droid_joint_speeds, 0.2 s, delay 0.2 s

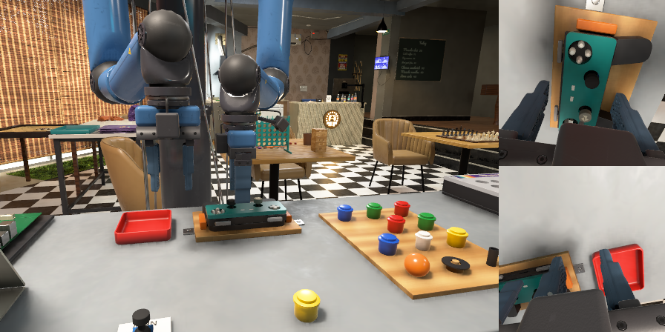R joints -11 -4 111 0 -107 27, 402 -156 131, 0 0 -100, -28 -96 0, 42. L joints -40 -1 100 0 -99 -66, 349 -11 84, 0 0 -100, -96 27 0, 75. Torso joints 845. Base. Camera 914 -262 275, -88 42 -22, 43 90 1

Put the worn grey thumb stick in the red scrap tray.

[0.03, -0.02, 0.03, 0.01, 0.00, -0.02, 0.55, -0.03, 0.00, 0.00, -0.01, -0.01, 0.03, 0.20, 0.000, 0.004, 0.003, 0.05]
